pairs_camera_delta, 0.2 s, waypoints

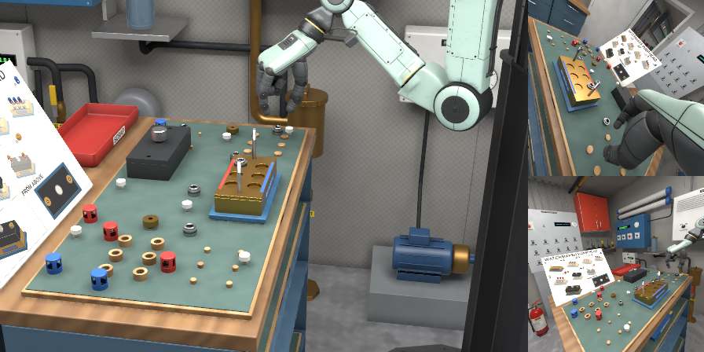R 32 -151 1701, -8 87 49, -92 13 -38, 22, tips 20 28 148, 20 85 150, 8 53 89, -13 48 80. Base. Camera 720, 1 -90 -43

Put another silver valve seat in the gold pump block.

position x=+5 y=-4 z=+51 rotation rx=+1.7 ry=-4.8 rz=-2.2 grip=+1 thumb thumb_x=+0 thumb_y=-1 thumb_z=+0 index index_x=+0 index_y=+0 index_z=+0 middle middle_x=+0 middle_y=+0 middle_z=+0 ring ring_x=+0 ring_y=+0 ring_z=+0 | base forward=+0 left=+0 turn_left=+0.0
